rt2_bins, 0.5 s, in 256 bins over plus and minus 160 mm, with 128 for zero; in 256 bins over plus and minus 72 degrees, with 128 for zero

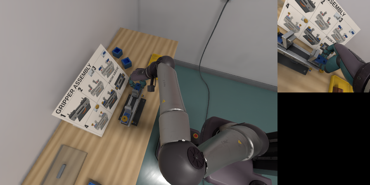R 535 -145 146, 0 2 -100, 100 0 0, 25, tips 15 26 124, 23 66 125, 6 66 125, -10 42 56, -22 42 51. Camera 418 182 764, 14 -43 -89, -95 -32 0

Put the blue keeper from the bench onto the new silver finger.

0 128 128 121 128 128 128 227 128 128 128 128 128 128 128 128 128 128 128 128 128 128 128
